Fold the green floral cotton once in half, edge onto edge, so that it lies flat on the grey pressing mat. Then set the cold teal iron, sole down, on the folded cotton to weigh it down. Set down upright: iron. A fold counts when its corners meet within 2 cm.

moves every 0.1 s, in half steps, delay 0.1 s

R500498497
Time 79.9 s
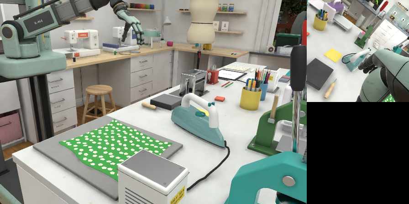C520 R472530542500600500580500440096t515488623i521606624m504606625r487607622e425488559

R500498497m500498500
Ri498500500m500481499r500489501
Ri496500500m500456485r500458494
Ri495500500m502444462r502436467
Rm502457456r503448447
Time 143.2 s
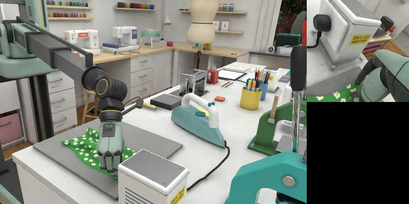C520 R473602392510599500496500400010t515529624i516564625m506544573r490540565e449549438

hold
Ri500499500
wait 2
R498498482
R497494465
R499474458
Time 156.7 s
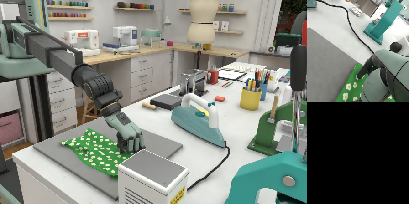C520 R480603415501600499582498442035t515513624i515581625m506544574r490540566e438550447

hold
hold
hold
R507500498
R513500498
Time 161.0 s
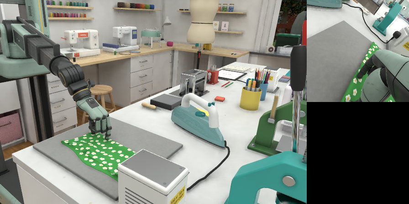C520 R449603447501600499582498442035t515513624i515581625m506544574r490540566e408549478

hold
R500474500
R503452494
R509442473501504501500
R515450446504506504500
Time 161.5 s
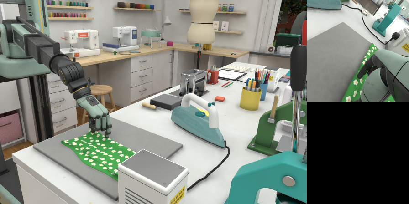C520 R450600447501600499582498442035t515513624i515581625m506544574r490540566e408546479

R527466410506510505500
R535480387509512508500
R540490370507514510500
R541494366507516510500
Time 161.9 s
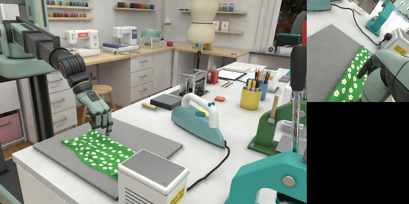C520 R453594435499600502579502439035t515513624i515581625m506544574r490540566e414540467

R540496364507516510500
R538496371507516510500
R536506391506512508500
R530516416503510506500
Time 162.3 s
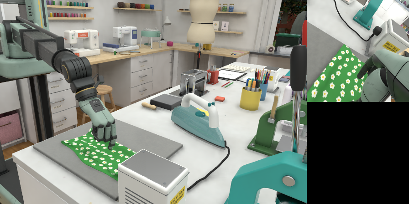C520 R459593414493600507573509432035t515513624i515581625m506544574r490540566e425538446

R524528445
R519536465
R516540480500500500500
R515538484
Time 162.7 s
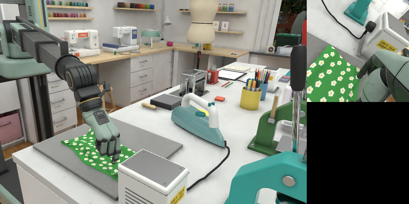C520 R464597402491599509570512429035t515513624i515581625m506544574r490540566e431541435

R515528484
R514516483
R512506481
R512500481
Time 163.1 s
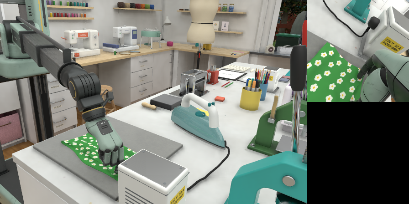C520 R466602400491599509570513430035t515513624i515581625m506544574r490540566e434546432

R512500481
R512498481
R511498480
R509498481
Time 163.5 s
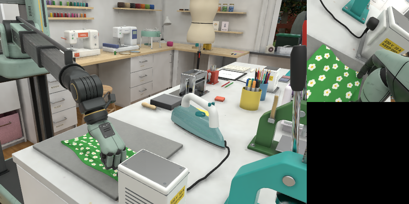C520 R468602397491599509570512430035t515513624i515581625m506544574r490540566e436546429

R507498487
hold
hold
hold
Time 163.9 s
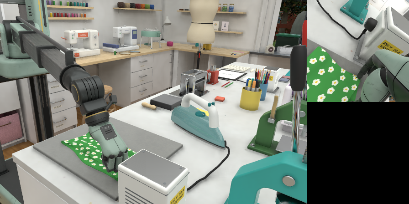C520 R469602394491599509570512430035t515513624i515581625m506544574r490540566e437546426

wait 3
R503476497t500498500i500502500
R507450496499498499500t500496500i500504500
R508416500497486497500t500496500
R512396511496474493500
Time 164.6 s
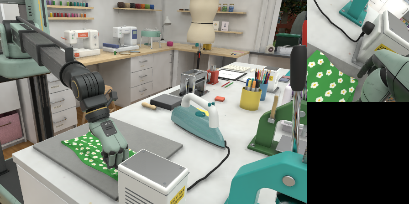C520 R470598394492599508570512430039t515510624i515584625m506544574r490540566e437544426

R525394537493464490500
R540404565491460489500
R557420589491458489500
R565428600493458488500
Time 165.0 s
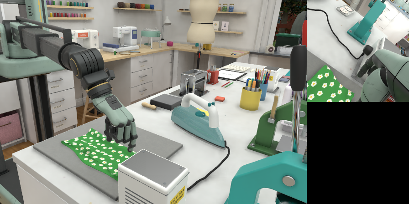C520 R475582400495600503583505444041t515509624i515585625m506544574r490540566e437531429

R568434605493458488500
R570436607493458488500
R571438608493458488500
R573440607494458489500
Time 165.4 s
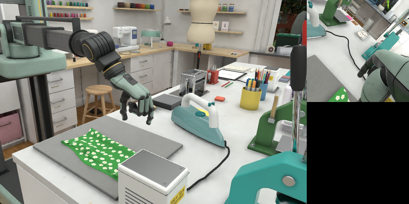C520 R486571417502600498594498465041t515509624i515585625m506544574r490540566e441523441

R576446607494458489500
R578452606493458488500
R584462606493458488500
R587474606493458488500
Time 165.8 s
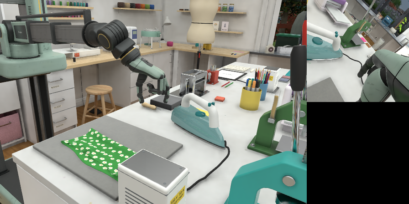C520 R499562434509599494599490489041t515509624i515585625m506544574r490540566e448517452

R593484606493458488500
R595492603493458488500
R597498602491458489500
R597500602491458489500
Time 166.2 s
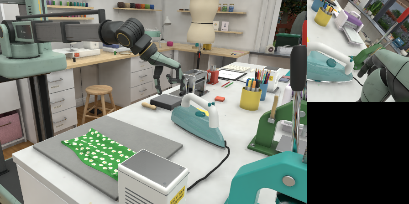C520 R514560451517598493598484513041t515509624i515585625m506544574r490540566e458515462

R597502602493458488500
R595502597494460489500
R586502589494464489500
R573502574494470492500
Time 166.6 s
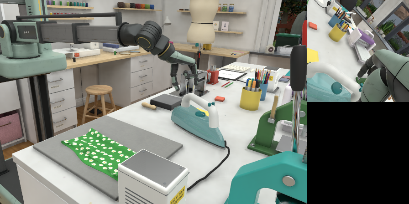C520 R530560468524597493591480536041t515509624i515585625m506544574r490540566e471517471

R547500549497480494500
hold
hold
hold
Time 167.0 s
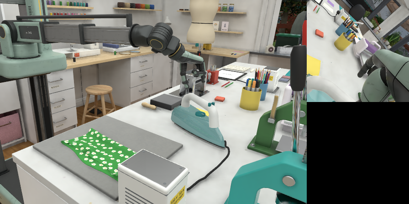C520 R538561476528596494586478546041t515509624i515585625m506544574r490540566e480519476

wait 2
Rt500499500i500501500m500500501
Rt500495501i501507501m500501512r500499505
Rt500488501i503511501m499509532r499501524
Rt500483499i505517499m498537547r498527550
Rt500484498m498559538r498554551
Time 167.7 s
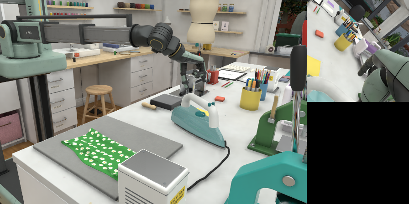C520 R538561476528596494586478546050t515503625i516592626m506544587r490538573e480519476

Ri503509498m499553519r498564530
Rm500526503r500538507
Rm500511500r500519498
Rm500504500r500508498
